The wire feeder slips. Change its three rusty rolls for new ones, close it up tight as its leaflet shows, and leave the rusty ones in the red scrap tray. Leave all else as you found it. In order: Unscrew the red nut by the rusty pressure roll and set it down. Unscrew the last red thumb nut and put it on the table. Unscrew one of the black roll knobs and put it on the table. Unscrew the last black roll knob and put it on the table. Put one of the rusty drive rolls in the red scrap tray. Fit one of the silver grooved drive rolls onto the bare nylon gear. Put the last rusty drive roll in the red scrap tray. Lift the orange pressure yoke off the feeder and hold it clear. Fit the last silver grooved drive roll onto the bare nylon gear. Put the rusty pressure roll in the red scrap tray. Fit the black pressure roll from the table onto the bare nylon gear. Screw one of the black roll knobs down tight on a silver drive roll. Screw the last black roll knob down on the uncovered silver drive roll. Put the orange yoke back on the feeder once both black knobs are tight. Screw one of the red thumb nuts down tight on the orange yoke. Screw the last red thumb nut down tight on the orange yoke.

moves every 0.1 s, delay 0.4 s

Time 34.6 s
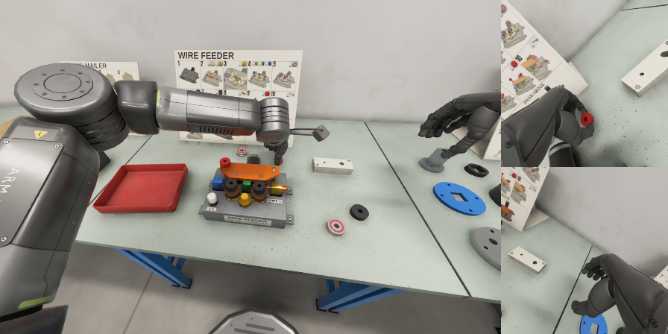C545 R600559324486599503512498599058t515511624i521583626m504583625r488584622l473585609e630544231 L519593350500600500472500404013t516473624i515434625m507455563r490457556l478458551e436528310 E508535

Li500497500m500501507r500502504l501503503
Lm500502507r500501503l501502505
Li500499500m500501507r500501506
Lm500500505l500500502
Lt500501500i500499500r500501505l500499503
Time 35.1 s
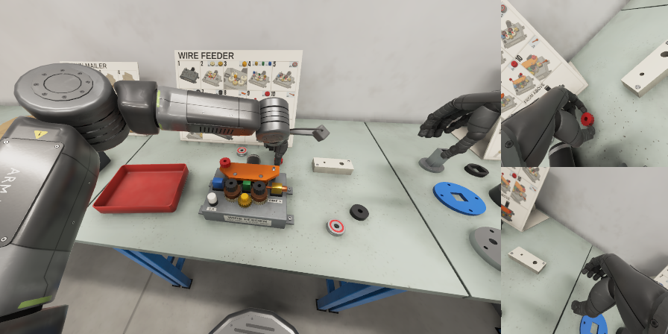C545 R600559324487599503512498599058t515511624i521583626m504583625r488584622l473585609e630544231 L519593350500600500472500404019t516477624i515430625m507456564r490458557l478459551e436528310 E508535

Lt499501500r500500502
Lr500500502l500500503
hold
L499493499500502500500
L499484499500505500500l501500501
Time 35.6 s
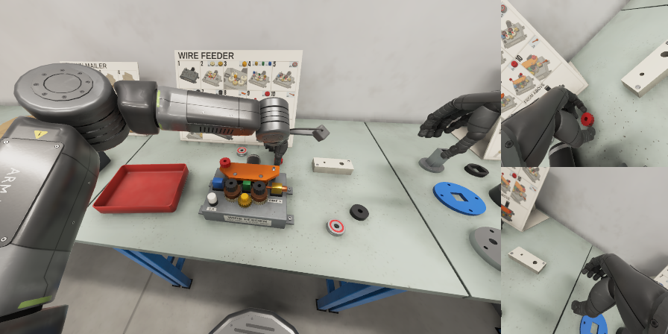C545 R600559324487599503512498599058t515511624i521583626m504583625r488584622l473585609e630544231 L519593350500600500472500404021t516478624i515428625m507457574r490460565l478460557e436528310 E508535

L499477500501510499500
L499476499501515499500
L498476498500518500500
L496477498500519500500
L494479496500520500500e485498497
L490481495500520500500e481499496
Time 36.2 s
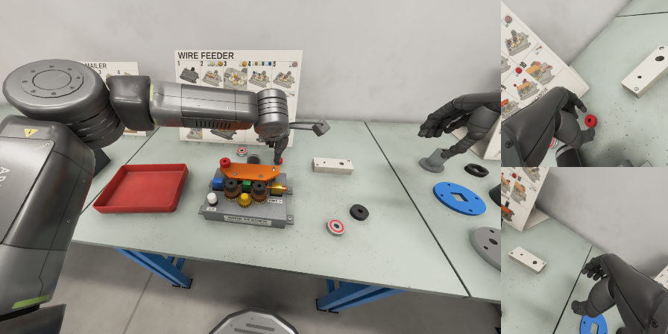C545 R600559324486599503512498599058t515511624i521583626m504583625r488584622l473585609e630544231 L519588350500600500465500406021t515479624i515428625m507456574r490459566l479461560e434526309 E508535

L487482492500520500500e480501496
L484484491500520500500
L483485490500520499500
L482487489499520500500
L482487489499520500500
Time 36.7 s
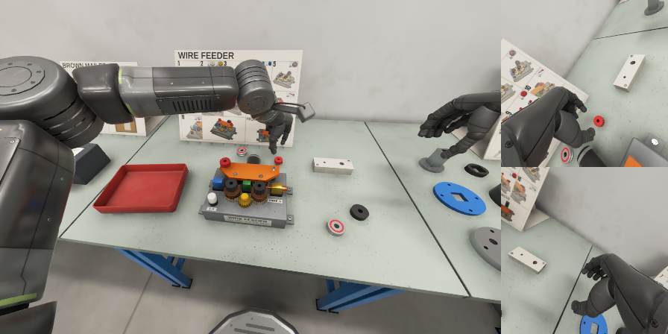C545 R600559324486599503512498599058t515511624i521583626m504583625r488584622l473585609e630544231 L517578349500600500436500423021t515479624i515428625m507456574r490459566l479461560e426525307 E508535

L482487489500520500500
L481489489500520500500
L481491489500520500500
L481492489500520500500e487507496
L480494489500520500500
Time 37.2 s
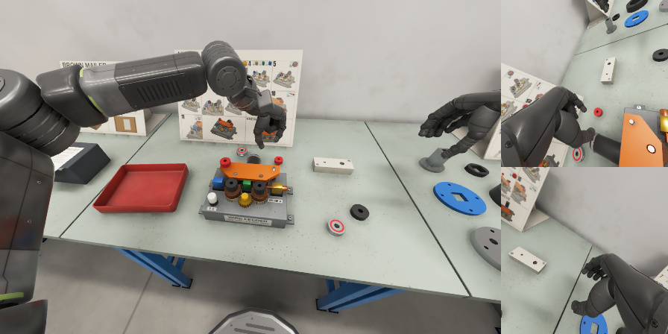C545 R600559324487599503512498599058t515511624i521583626m504583625r488584622l473585609e630544231 L510571344500600500414500450021t515479624i515428625m507456574r490459566l479461560e415528306 E508535

L480494488499520500500
L479497487499520500500
L479498488500520500500
L479498488500520500500
L479499488500519500500
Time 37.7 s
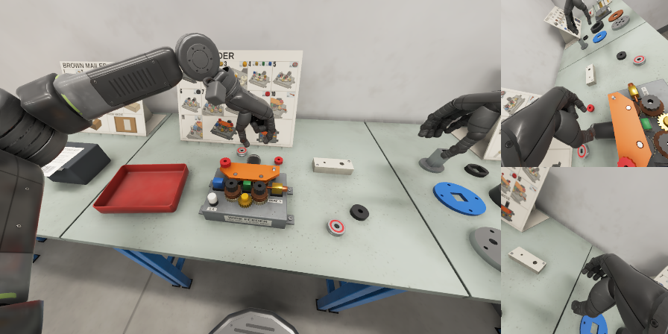C545 R600559324486599503512498599058t515511624i521583626m504583625r488584622l473585609e630544231 L500567340500600501402500482021t515479624i515428625m507456574r490459566l479461560e407533304 E508535

L479499487500519500500e493504497
L479499487500520501500
L479499488499520501500
L483504490499517500500
L489511493500513500500i500499500
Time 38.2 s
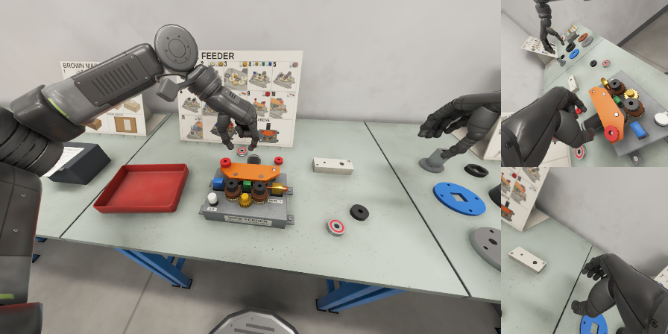C545 R600559324486599503512498599058t515511624i521583626m504583625r488584622l473585609e630544231 L490566334501600500401501517021t515479624i515428625m507456574r490459566l479461560e403538303 E508535

L495515496500508500500t500496500i500503500
L498516499
L499512499
L499506499t500497500i500503500
Lt500497500i500503500
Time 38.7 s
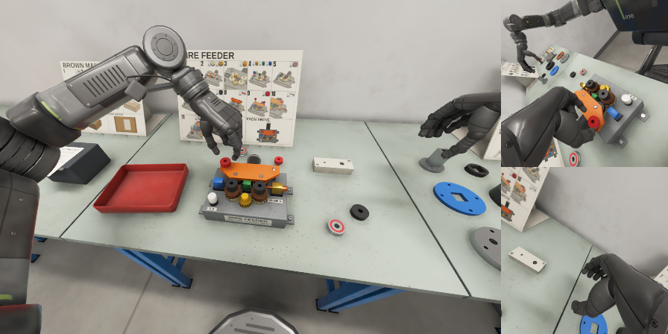C545 R600559324487599503512498599058t515511624i521583626m504583625r488584622l473585609e630544231 L482568329501600500411500546021t515479624i515428625m507456574r490459566l479461560e400541302 E508535

hold
Lt500497500i500503500
Lt500502500i499503500
Li500503500
L499499499500497500500i500504500
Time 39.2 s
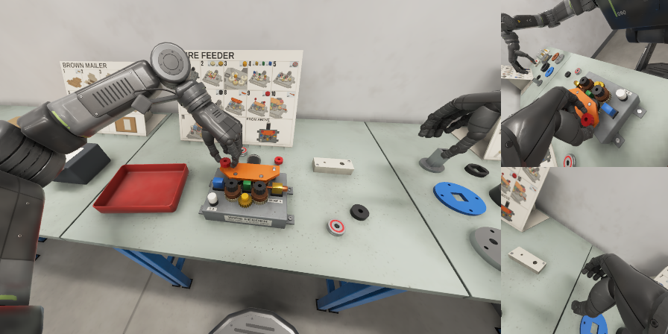C545 R600559324487599503512498599058t515511624i521583626m504583625r488584622l473585609e630544231 L481573329500600500413500549015t515474624i516432625m507456574r490459566l479461560e400543302 E508535

L499499499500487500500t500497500i500501500e490495493
L499499500500476500500t501491498i501506498m500500499r500500498l500500498
L499498499500470500500t501486497i501511497m500500497r500500497
L498498499500472500500t501490498i501509498m500500498r500500498
L497498499501482501500t501498500i500502500m500500501r500500501l500500501
L497498499501493503500t501503500i500499500r500500502l500500502
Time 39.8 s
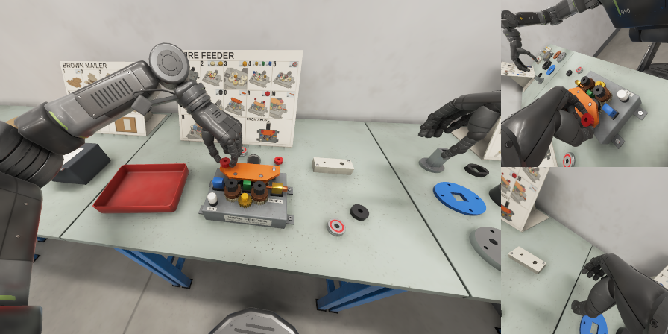C545 R600559324486599503512498599058t515511624i521583626m504583625r488584622l473585609e630544231 L481573329500600500409500542014t515475624i515436625m507456574r490459566l479461560e398543301 E508535

L496497499500499504500t501504500i500499500
L495497499500500504500t500505500i500499500
L495498499500500503500t500504500i500499499
L494498501501500502500t500506500i500495499
L491498509t500504500i500496499
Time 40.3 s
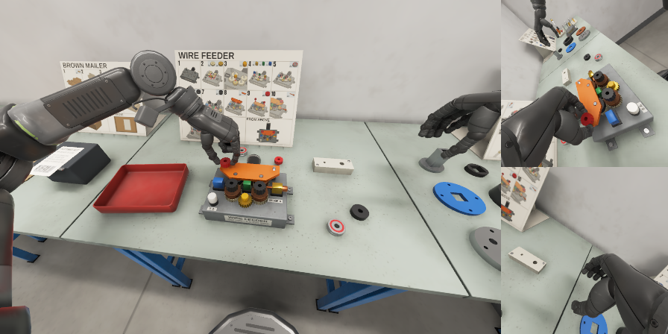C545 R600559324487599503512498599058t515511624i521583626m504583625r488584622l473585609e630544231 L481573329498600500400498507012t514472624i515434626m507456573r490460565l479461559e392541297 E508535

L487498515500500501500i500497499
L482499512
L478500504500500500500i501504499e490500492
L479499491i501506500m499500501
L484498481
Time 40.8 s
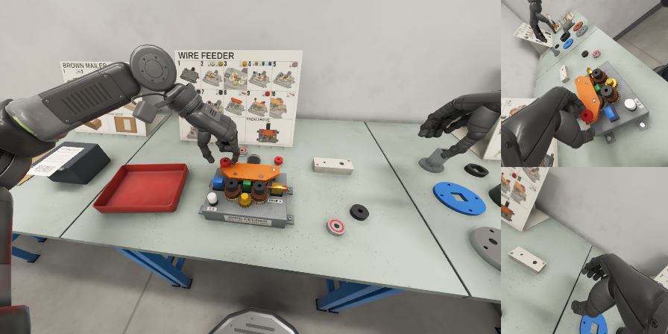C545 R600559324486599503512498599058t515511624i521583626m504583625r488584622l473585609e630544231 L478572330493600501400493507025t515480624i515423626m507456574r490460566l479461560e392539297 E508535

L496499475i502506500
L507500476i502502500
L517499486i501500501
L521499496i500499501
L519499507i499498500
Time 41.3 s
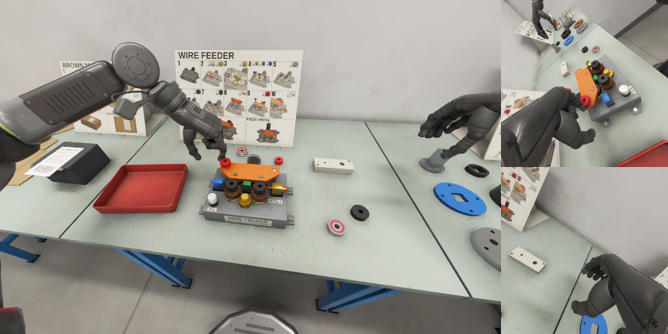C545 R600559324487599503512498599058t515511624i521583626m504583625r488584622l473585609e631544230 L470572331493600501400493506024t515480624i514426625m506457574r490460566l479461560e387540292 E508535

L513499515
L502499521e511496508
L491499521i498500500e503498502
L482499514
L477499504i499504500
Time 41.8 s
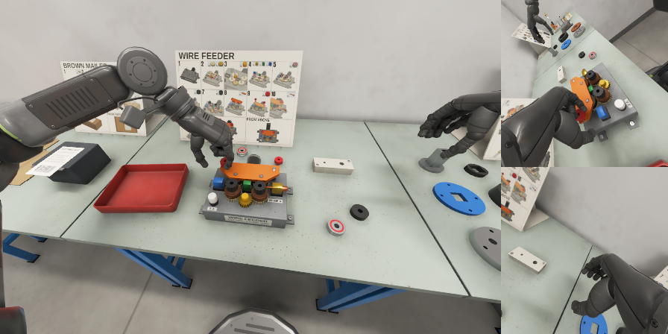C545 R600559324487599503512498599058t515511624i521583626m504583625r488584622l473585609e630544231 L477572326493600500401493507023t515480624i516428625m506456574r490460566l479461560e390539295 E508535

L478499491i500505500
L484499482i501507500
L496499475i501507500
L507499476i501502500
L517499485
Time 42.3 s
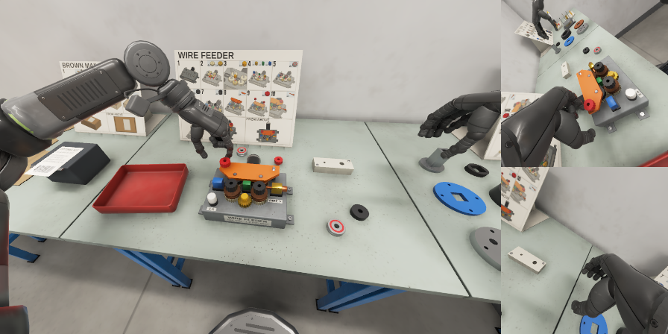C545 R600559324487599503512498599058t515511624i521583626m504583625r488584622l473585609e630544231 L473572333493600500400493507027t515480624i514421625m506456574r490460566l479461560e391539295 E508535

L521499496i500499500
L519500507i500498500
L513499516i499495500e516495512
L503499522i499494500
L491500523i498497500
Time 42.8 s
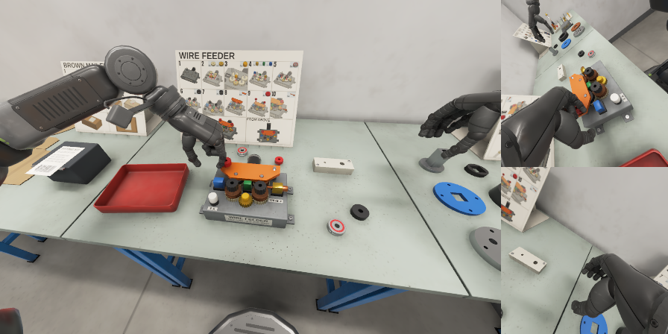C545 R600559324487599504512498599058t515511624i521583626m504583625r488584622l473585609e631544231 L473572325493600501400493507023t515480624i515428625m506457574r490460566l479461560e387540293 E508535

L481500514i499501500
L477499503
L479498491i500505500
L485499481
L496499476i502506500
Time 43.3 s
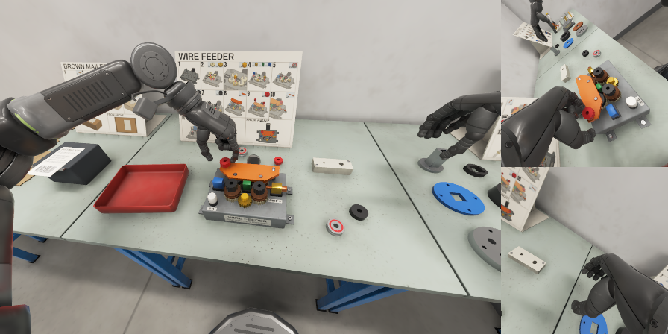C545 R600560324486599503512498599058t515511624i521583626m504583625r488584622l473585609e630544231 L477572332493600500401493507026t515480624i515422625m506456574r490460566l479461560e393539297 E508535

L507499475i501502500
L517499484
L522499496i500499500e512495510
L520500508i500498500e516495513
L514499514e514496511
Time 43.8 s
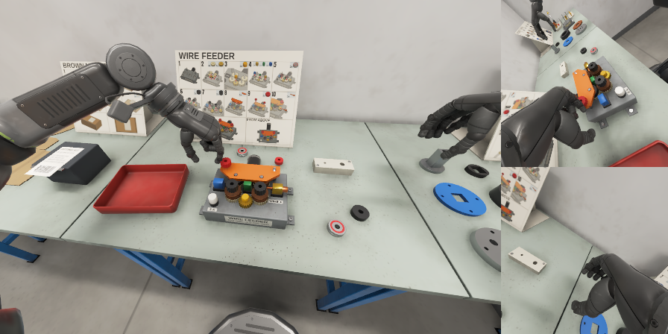C545 R600559324487599503512498599058t515511624i521583626m504583625r488584622l473585609e631544231 L470572329493600501400493506023t515480624i514428625m506457574r490460566l479461560e387541292 E508535

L507499512
Li499499500
Li499500500
Li499501500
hold
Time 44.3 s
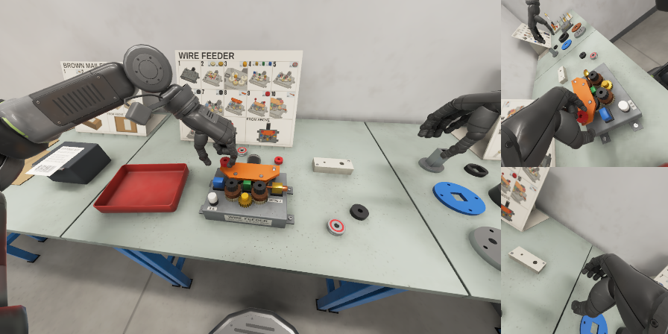C545 R600559324487599503512498599058t515511624i521583626m504583625r488584622l473585609e630544231 L478572327493600500401493508024t515480624i516426625m506456574r490460566l479461560e392539296 E508535

L496498504i500502500
L492499513
L485499514i500503500
L479500508
L477499497i501506499
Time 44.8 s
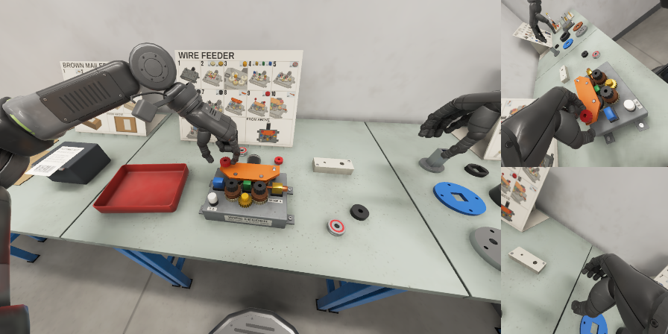C545 R600559324487599503512498599058t515511624i521583626m504583625r488584622l473585609e630544231 L479572329493600500401493507025t515480624i515424626m506456574r490460566l479461560e393538297 E508535

L481499486
L490499478i502507499
L501500474
L512499481i500500501e501496500
L519499491i499498501e509494507
